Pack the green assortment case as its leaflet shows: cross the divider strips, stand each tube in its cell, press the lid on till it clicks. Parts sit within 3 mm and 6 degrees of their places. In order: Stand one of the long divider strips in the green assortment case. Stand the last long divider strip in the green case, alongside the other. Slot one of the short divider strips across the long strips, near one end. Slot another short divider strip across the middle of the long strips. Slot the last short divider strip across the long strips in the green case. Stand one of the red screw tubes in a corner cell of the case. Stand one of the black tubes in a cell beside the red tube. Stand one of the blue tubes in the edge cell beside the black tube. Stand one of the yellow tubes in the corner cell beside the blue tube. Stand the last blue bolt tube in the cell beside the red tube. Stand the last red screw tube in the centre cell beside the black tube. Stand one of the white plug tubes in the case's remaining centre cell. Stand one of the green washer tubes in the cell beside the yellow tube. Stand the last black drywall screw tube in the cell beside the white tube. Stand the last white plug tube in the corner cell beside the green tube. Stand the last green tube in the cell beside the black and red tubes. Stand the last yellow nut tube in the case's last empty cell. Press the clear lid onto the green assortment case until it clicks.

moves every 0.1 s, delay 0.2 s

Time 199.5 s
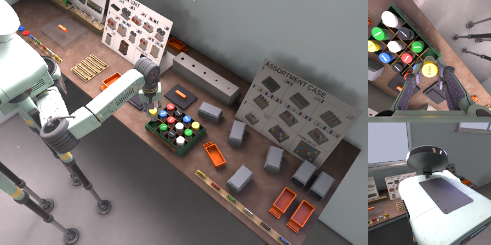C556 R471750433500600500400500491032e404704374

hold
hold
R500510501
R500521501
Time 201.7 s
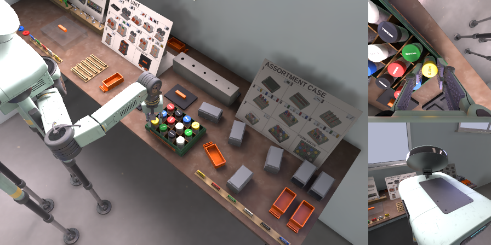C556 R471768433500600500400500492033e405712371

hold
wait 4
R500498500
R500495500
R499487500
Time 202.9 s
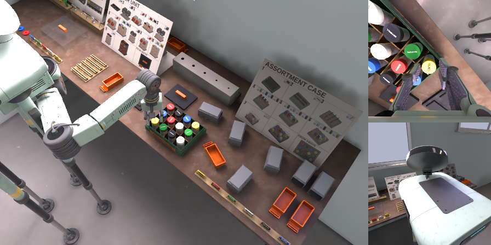C556 R471764433500600500400500491042e404710372

R478473525500470500500
R468483537500467501500
R461494544500467501500e513503506
R457501548500467500500e517505508
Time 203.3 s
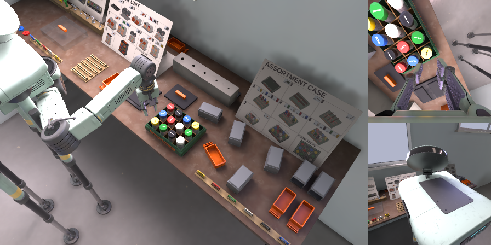C556 R466750438501600500408501460033e405706373

R456502549500466500500e522504512
R458501550500467501500
R458500552500466501500
R458500552501467501500
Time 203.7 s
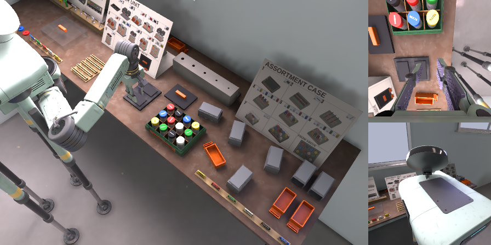C556 R449749456501600500436500423033e411706377

R458500550501467501500
R459500550501467501500
R458501550500467501500e539493549
R457502550500467501500e538493557
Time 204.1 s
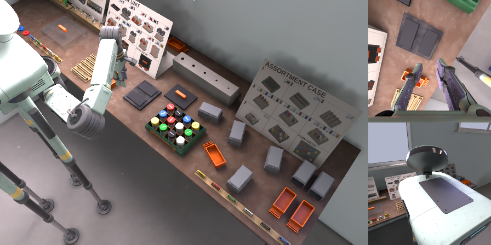C556 R431749477501600500478500402033e424704389

R457501550501468501500e534492562
R458500550501468501500e529491567
R458500550501467501500e524492572
R458501550501467501500e517493575
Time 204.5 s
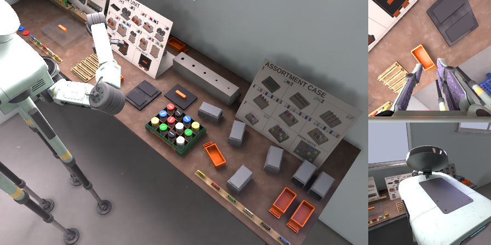C556 R414749497501600499525499403033e439700411

R457501550501467501500e513498578
R456500550501467501500e511513586
R455500550501467501500e503514586
R456501550501467500500e492508581
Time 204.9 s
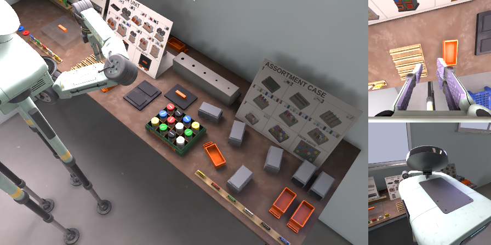C556 R396749517500600499566499425033e446696443

R458500549501468500500e484503572
R459500549501468500500e479504567
R458501550501467501500e474506565
R458501549501467501500e470507561
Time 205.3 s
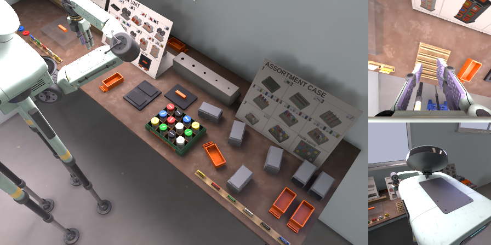C556 R378749536500600499593499463033e444700476

R458501548501468500500e467508556
R457501548501467500500e462503551
R457501548501467500500e459501545
R458499549502467501500
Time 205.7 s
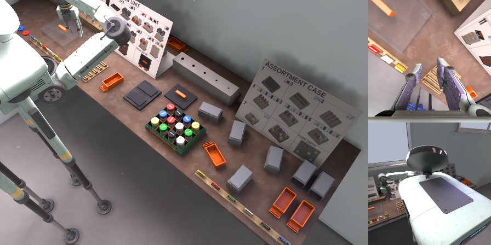C556 R361749556500600499600500509033e431702502

R459501549502468501500
R466509542501471500500
R474517533501474500500
R482519523502480500500
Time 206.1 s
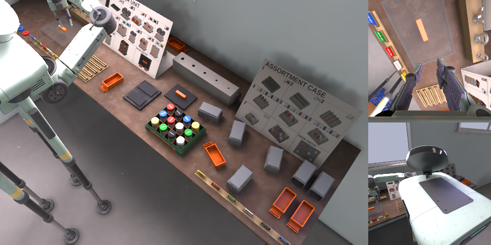C556 R343749575500600499585501553033e412704520

R490517515502487501500
R496509507501494500500
R499504503501498500500
hold
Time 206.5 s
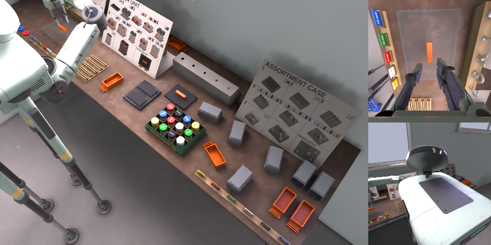C556 R334756585500600499566500576033e402709528

R501500500
R500501501
R495507504
R490516507
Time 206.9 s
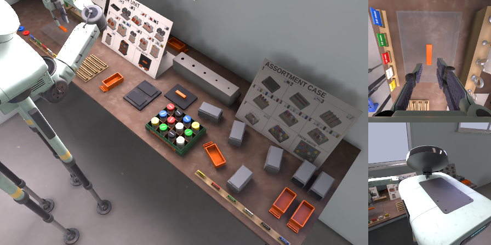C556 R334757586500600500564500577033e402710528

R490523507
R493525506500501500475
R497521503
R498516501
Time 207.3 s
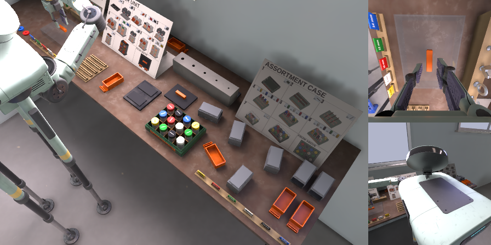C556 R331762588500600500564500577033e399712530

R499508500
hold
hold
hold
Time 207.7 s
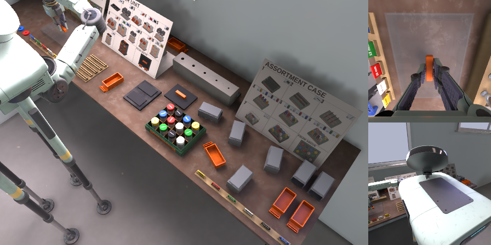C556 R330769589500600500565500576016e399715531

hold
R500499500
R500494500
R500487500
R500478501
R501471501
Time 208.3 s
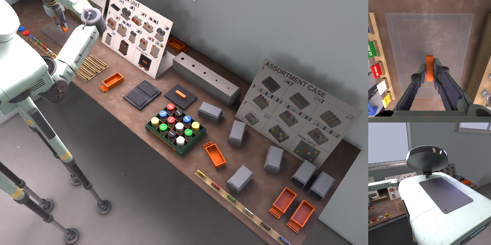C556 R330768589500600500565500576016e399715531

R500466501
R499464500
R499469499
R500476499
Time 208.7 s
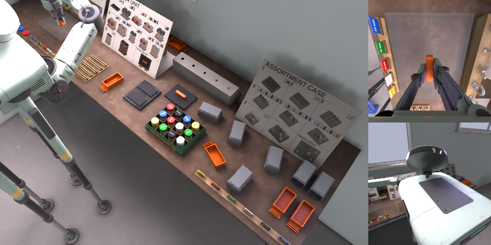C556 R330758589500600500565500576016e397710530

R500487499
hold
hold
hold
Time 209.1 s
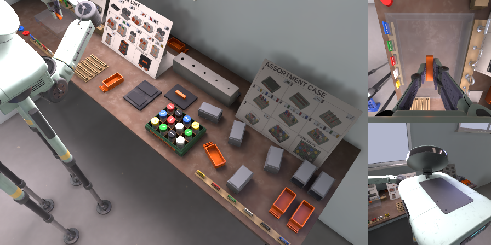C556 R330748589500600500565500576016e396705529

R507500494
R515500485
R527499474
R536499465
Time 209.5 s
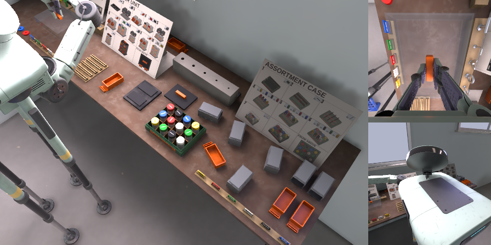C556 R332748587500600500565499576016e396705529

R544499458
R547500453e552504462
R548499451e550507458
R549499451e546507454
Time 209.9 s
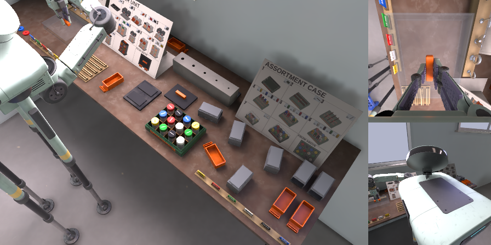C556 R347748573500600502565499576016e414704519

R550499451e544506448
R549499451e538493440
R549500451e534492434
R548500451
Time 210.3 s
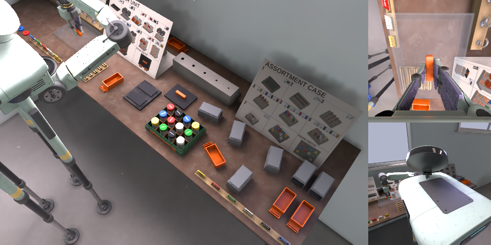C556 R367748553500600501565499576016e434707500

R548500452e525506432
R550499452e518499425
R549499452e511497422
R549500453e504498421
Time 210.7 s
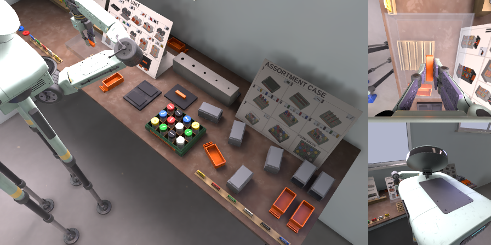C556 R387748534500600501565499576016e447707473

R548500453e497500422
R548499452e489499422
R548498451e480495423
R550498450e474497426
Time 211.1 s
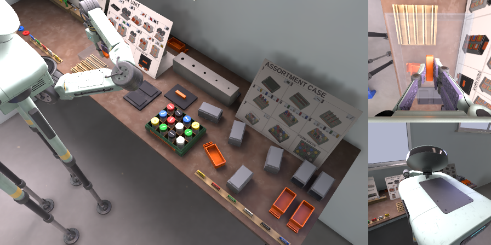C556 R407748515500600501565499576016e450706440

R550499451e469497433
R549500452e469501443
R549499451e466498449
R546499452e468500458
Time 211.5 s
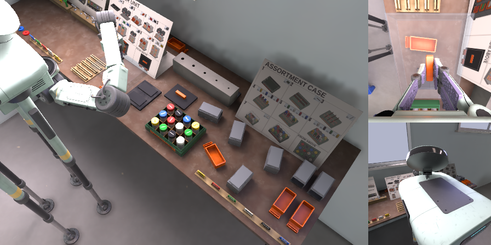C556 R428748495500600501565500576016e441706410

R546500453e467495464
R547501453e472499471
R548501452e476500477
R549501450e477497481
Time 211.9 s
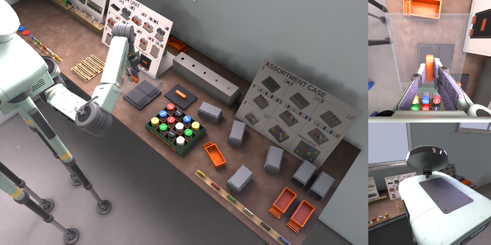C556 R447748476500600501565500576016e427706391

R551501449e482498486
R551500450e491504491
R550499452e498507496
R550498452e500503499
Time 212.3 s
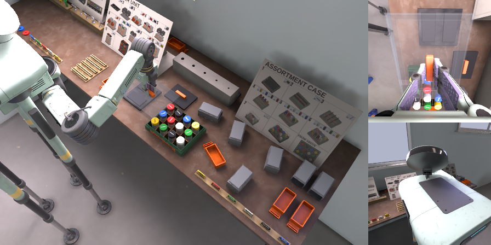C556 R467748456499600501565500576016e418706382

R546498455e499491503
R540499460e501489505
R529503471
R520508481
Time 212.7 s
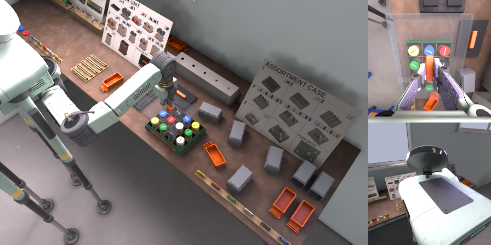C556 R486748437499600501565500576016e418707381

R510507492
R503503498
hold
hold
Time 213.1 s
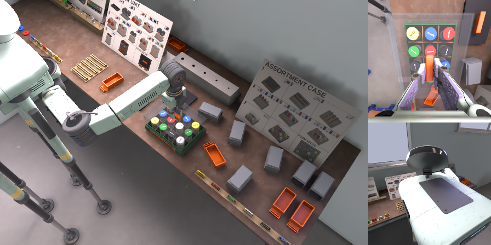C556 R493750430500600500565500576016e418707382

R500506501
R500512502
R499516502
R499515501
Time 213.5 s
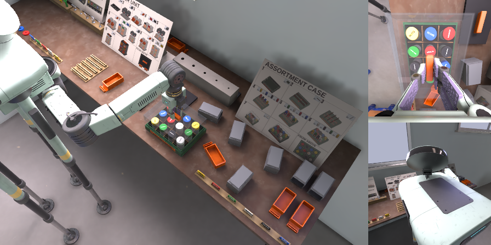C556 R493752430500600500565500576016e418707382

R500513500
R500510500
R500508501
R500507501
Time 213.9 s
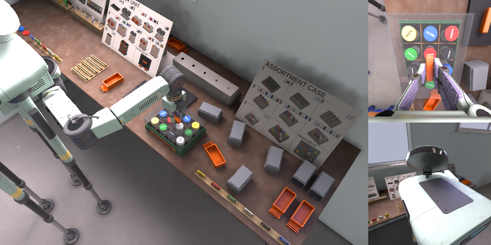C556 R493758430500600500565500576016e419711381

R500506500
hold
hold
hold
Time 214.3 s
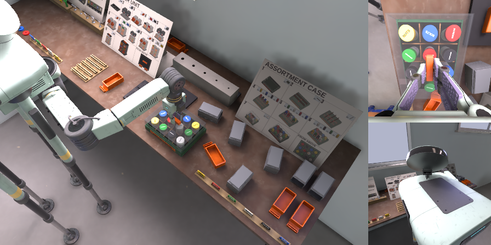C556 R493761430500600500565500576016e419712381

R500502500
R500505500
R500507500
R500509500
R500512500
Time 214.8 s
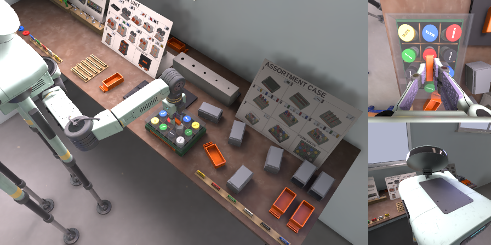C556 R493761430500600500565500576016e419712380

R500514500
R500514500
hold
R500514500
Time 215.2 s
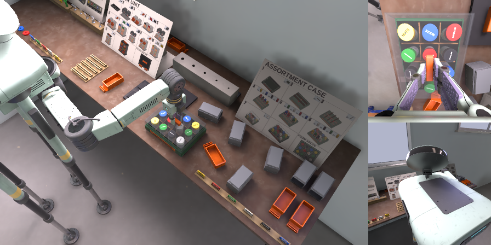C556 R493762430501600500565499576016e419713380

hold
hold
R500508501
R500503501
R500499501
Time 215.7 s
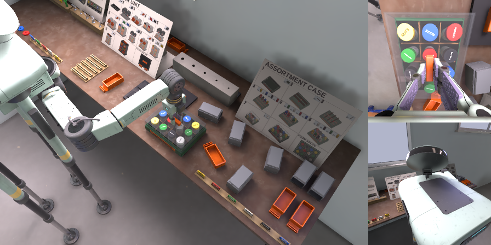C556 R493762430501600500565499576016e419713380

R500497500
hold
hold
R499498500500501501524
hold
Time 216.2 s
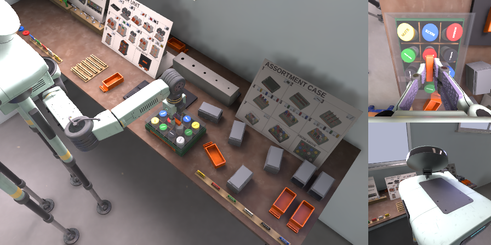C556 R493762430500600500565500576016e419713380

hold
R500501500
hold
hold
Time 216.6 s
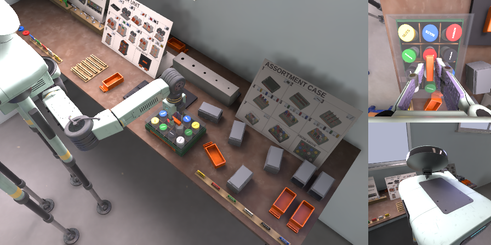C556 R493761430500600500565500576030e419712381

hold
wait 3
R500494500
R500484500
R497472496500500500520
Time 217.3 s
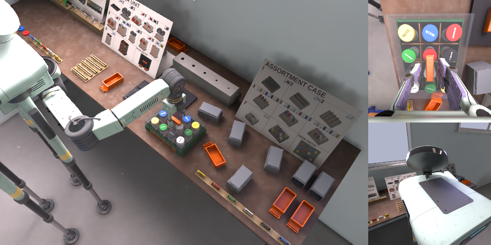C556 R493761430500600500565500576040e419712381

R490462489
R482459480
R476461474
R476469474500500500500
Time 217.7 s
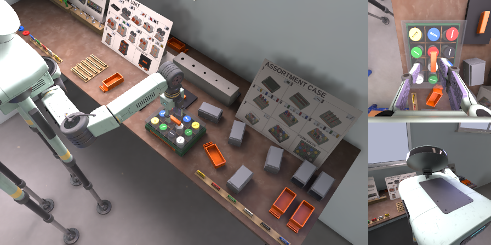C556 R491749427500600500565500576049e417708381

R482478479
R490488487
R496495495
R499499499
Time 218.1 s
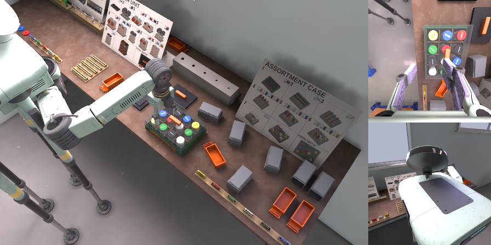C556 R482737418500600500565500576060e407702376

hold
hold
hold
hold
